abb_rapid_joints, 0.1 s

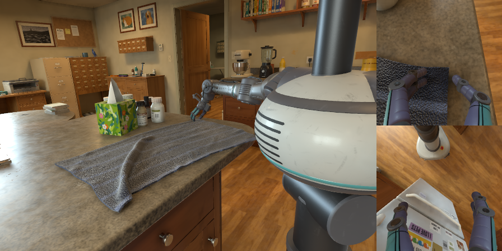R joints 149 -8 56 83 -22 -75 -30, 270 54 1098, 0 0 -100, 0 100 0, 83, tips 0 -50 96, 8 49 97, -8 49 97. L joints 37 77 -54 41 102 -63 95, -124 684 927, -35 35 -87, 81 58 -8, 34, tips 0 24 96, 8 -22 96, -8 -22 96. Torso joints 330. Camera -282 -329 1197, 11 95 -28, 99 -13 -5
T_ROB_R: MoveAbsJ [149.3,-7.7,56.4,82.6,-22.0,-74.5,-29.9], vmax, fine, tool0;
T_ROB_R: g_MoveTo 83.2;
T_ROB_R: Set_thumb [0.0,-49.8,96.1];
T_ROB_R: Set_index [7.6,49.0,96.9];
T_ROB_R: Set_middle [-7.6,49.0,96.9];
T_ROB_L: MoveAbsJ [37.3,76.9,-53.8,41.2,101.5,-63.4,95.0], vmax, fine, tool0;
T_ROB_L: g_MoveTo 34.4;
T_ROB_L: Set_thumb [0.0,23.7,96.0];
T_ROB_L: Set_index [7.6,-22.3,96.4];
T_ROB_L: Set_middle [-7.6,-21.6,95.9];
Set_torso [329.8];

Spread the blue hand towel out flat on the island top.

T_ROB_R: MoveAbsJ [149.3,-8.0,56.5,82.3,-22.0,-74.7,-29.9], vmax, fine, tool0;
T_ROB_L: MoveAbsJ [36.1,77.6,-50.6,39.3,99.6,-62.4,95.9], vmax, fine, tool0;
T_ROB_L: g_MoveTo 27.6;
T_ROB_L: Set_thumb [0.0,19.3,96.0];
T_ROB_L: Set_index [7.6,-18.3,96.4];
T_ROB_L: Set_middle [-7.6,-18.6,96.9];
